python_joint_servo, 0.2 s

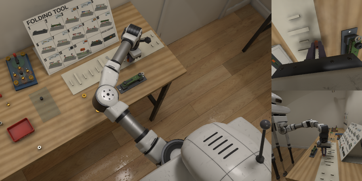R joints -23 101 97 80 78 85 -147, 810 -168 884, 0 0 -100, -100 -3 0, 11. Torso joints 584. Base. Camera 193 325 2143, 32 -30 -90, -52 -85 10
arm.servo_j([-0.410, 1.767, 1.694, 1.399, 1.353, 1.487, -2.569])
arm.gripper.move(0.011)
torso.move(0.584)
base.move(0.000, 0.000, 0.000)

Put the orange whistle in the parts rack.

arm.servo_j([-0.418, 1.749, 1.701, 1.413, 1.373, 1.471, -2.576])
arm.gripper.move(0.000)
